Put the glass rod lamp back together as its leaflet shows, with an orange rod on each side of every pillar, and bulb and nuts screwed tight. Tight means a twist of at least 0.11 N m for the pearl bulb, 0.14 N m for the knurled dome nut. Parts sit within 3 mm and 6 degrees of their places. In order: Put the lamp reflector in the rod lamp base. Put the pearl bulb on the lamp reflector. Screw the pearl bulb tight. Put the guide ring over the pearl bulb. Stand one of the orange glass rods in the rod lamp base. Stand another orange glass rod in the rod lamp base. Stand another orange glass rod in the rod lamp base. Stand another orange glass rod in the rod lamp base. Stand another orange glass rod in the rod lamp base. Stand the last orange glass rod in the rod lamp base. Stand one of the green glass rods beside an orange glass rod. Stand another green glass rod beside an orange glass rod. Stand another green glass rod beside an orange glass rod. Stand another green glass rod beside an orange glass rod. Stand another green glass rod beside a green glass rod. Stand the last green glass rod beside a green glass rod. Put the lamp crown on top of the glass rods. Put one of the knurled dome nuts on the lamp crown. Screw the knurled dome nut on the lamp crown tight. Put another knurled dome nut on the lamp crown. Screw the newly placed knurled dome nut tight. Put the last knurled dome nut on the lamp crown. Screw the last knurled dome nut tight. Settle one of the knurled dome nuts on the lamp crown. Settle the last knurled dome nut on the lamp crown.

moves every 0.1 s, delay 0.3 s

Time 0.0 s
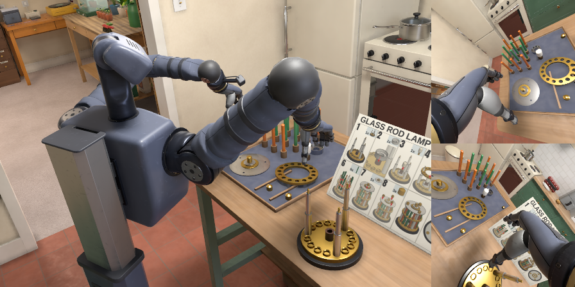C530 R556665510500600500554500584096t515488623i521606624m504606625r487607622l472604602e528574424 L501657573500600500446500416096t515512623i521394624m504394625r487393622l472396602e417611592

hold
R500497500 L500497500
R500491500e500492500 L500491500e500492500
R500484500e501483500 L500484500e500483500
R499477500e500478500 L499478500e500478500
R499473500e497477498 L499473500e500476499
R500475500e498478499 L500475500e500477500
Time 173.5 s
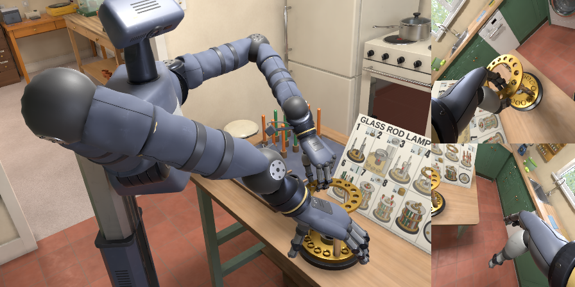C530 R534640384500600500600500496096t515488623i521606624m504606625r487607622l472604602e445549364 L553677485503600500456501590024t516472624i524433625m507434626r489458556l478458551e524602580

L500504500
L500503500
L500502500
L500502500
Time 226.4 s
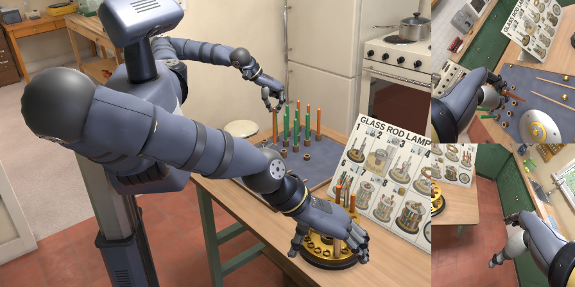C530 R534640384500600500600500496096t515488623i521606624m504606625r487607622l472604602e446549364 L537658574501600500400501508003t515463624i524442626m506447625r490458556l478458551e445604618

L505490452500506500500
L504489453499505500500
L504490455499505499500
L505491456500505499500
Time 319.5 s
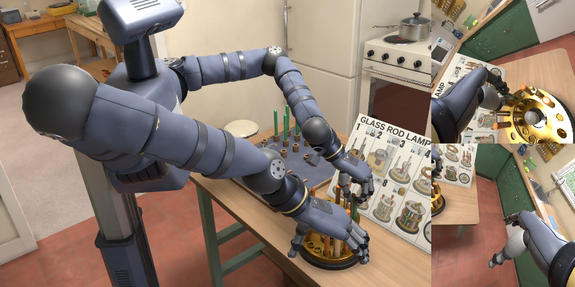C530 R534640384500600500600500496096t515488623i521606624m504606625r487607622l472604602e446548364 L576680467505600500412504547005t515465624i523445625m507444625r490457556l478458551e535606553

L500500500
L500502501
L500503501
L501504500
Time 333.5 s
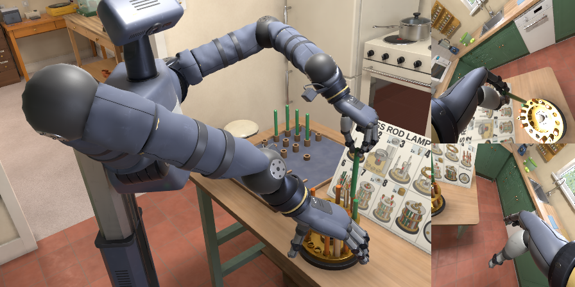C530 R534640384500600500600500496096t515488623i521606624m504606625r487607622l472604602e446547364 L573638461502600499421502561005t515464624i524444626m507446626r490457556l478458551e532583555

L500525499
L501524499
L500520500
L500514500e501504499
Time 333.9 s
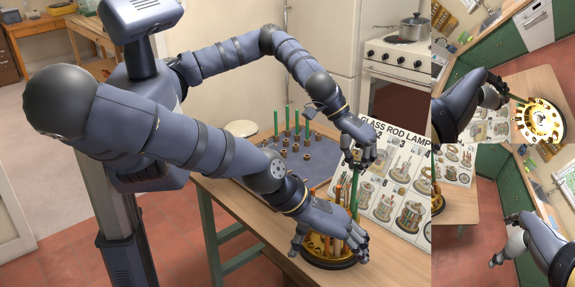C530 R534640384500600500600500496096t515488623i521606624m504606625r487607622l472604602e446547364 L573651461502600499421502561004t515465624i524444626m507446626r490457556l478458551e534591554

L499506501
hold
hold
L500500500
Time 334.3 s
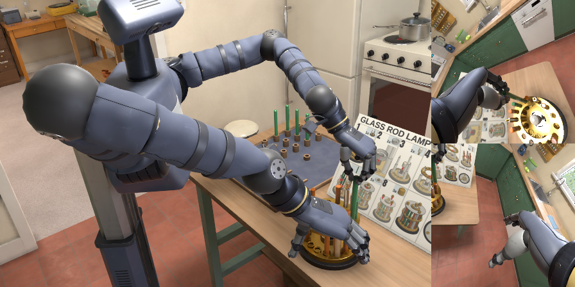C530 R534640384500600500600500496096t515488623i521606624m504606625r487607622l472604602e447547363 L573657461502600499421502561004t516465625i524444626m507446626r490457556l478458551e534593554

hold
hold
hold
hold
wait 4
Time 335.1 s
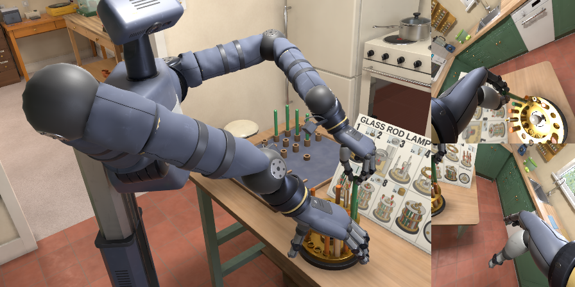C530 R534640384500600500600500496096t515488623i521606624m504606625r487607622l472604602e447547363 L573657461502600499421502561004t516465625i524444626m507446626r490457556l478458551e534593554

L499501500500500499500
L499502500
L499502500501501499500
hold
L500500501500500498500
L500500501
L499500501500500500500
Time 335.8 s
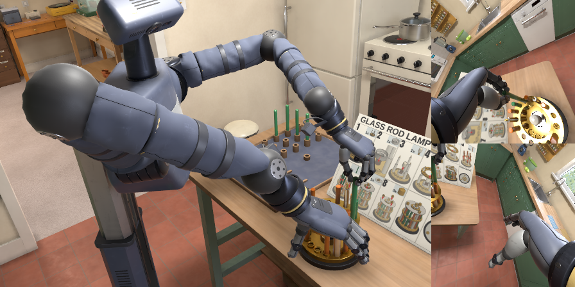C530 R534640384500600500600500496096t515488623i521606624m504606625r487607622l472604602e447547363 L573658461503600499421503561004t516465625i524444626m507446626r490457556l478458551e534593553

hold
L500500500
hold
hold
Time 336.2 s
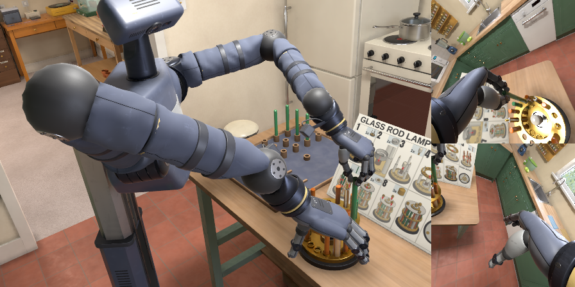C530 R534640384500600500600500496096t515488623i521606624m504606625r487607622l472604602e447547363 L573658461504600499421504561004t516465625i524444626m507446626r490457556l478458551e534594554

hold
L500501500
L500503500
L500504500
L500504500
L499504500
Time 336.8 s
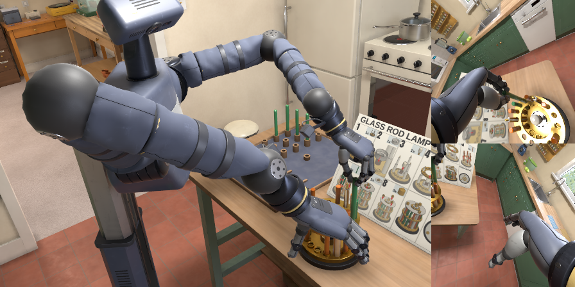C530 R534640384500600500600500496096t515488623i521606624m504606625r487607622l472604602e447547363 L573659461504600499421504561004t516465625i524444626m507446626r490457556l478458551e534594554

L499504500
L499504500
L500504500
hold
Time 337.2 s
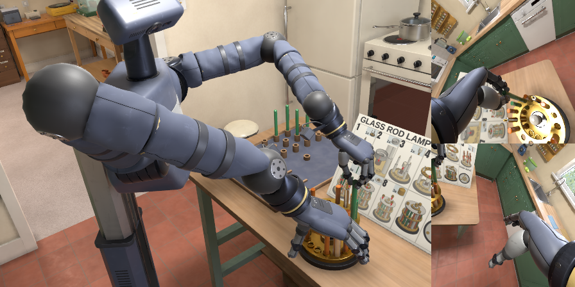C530 R534640384500600500600500496096t515488623i521606624m504606625r487607622l472604602e447547363 L573661461504600499421504561004t516465625i524444626m507446626r490457556l478458551e534595553

hold
L500500501
hold
hold
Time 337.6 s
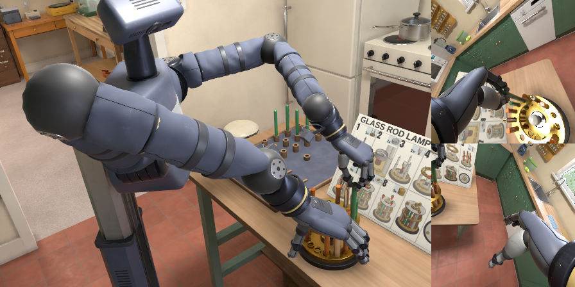C530 R534640384500600500600500496096t515488623i521606624m504606625r487607622l472604602e447547363 L573662461504600499421504561004t516465625i524444626m507446626r490457556l478458551e535596553

hold
Re497503504 L500505500
L500511501
L500513501
L501513500
L500516500t501488496
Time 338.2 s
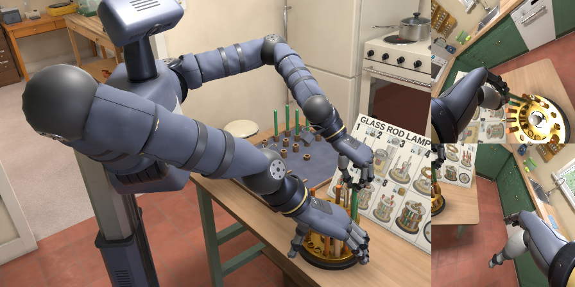C530 R534641384500600500600500496096t515488623i521606624m504606625r487607622l472604602e446548364 L573665461504600499421504561004t516465625i524444626m507446626r490457556l478458551e535598553

L499516500
L499516500
L499516500
L499514500
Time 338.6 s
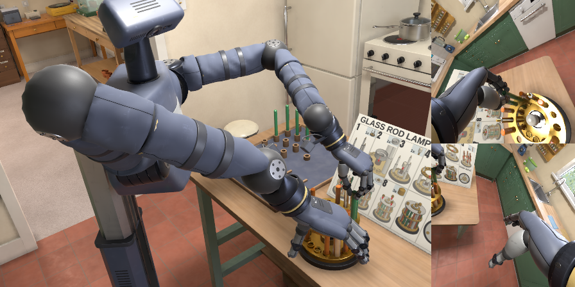C530 R534640384500600500600500496096t515488623i521606624m504606625r487607622l472604602e446548364 L573671461504600499421504561004t515465624i524444626m507446626r490457556l478458551e535602553

L500512500
L500506500
L500502500
hold
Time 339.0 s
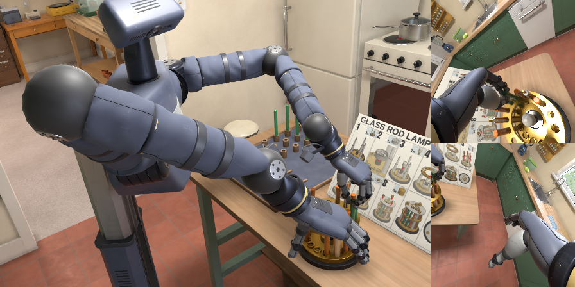C530 R534640384500600500600500496096t515488623i521606624m504606625r487607622l472604602e446548364 L573678461504600499421504561004t515465624i524444626m507446626r490457556l478458551e535606552

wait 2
L500502500
L501504501
L501505501
L501505501
